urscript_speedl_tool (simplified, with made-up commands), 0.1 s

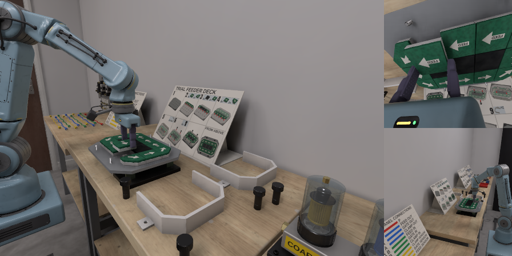R -216 204 621, -1 100 1, -64 -1 77, 54. Base. Camera 315, 1 26 97, 100 -2 0

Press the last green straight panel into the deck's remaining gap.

speedl(in_tool([0.009, -0.005, 0.006, 0.00, 0.00, 0.00]), a=5)
rq_move(97)
set_base([0.000, 0.000, 0.00])
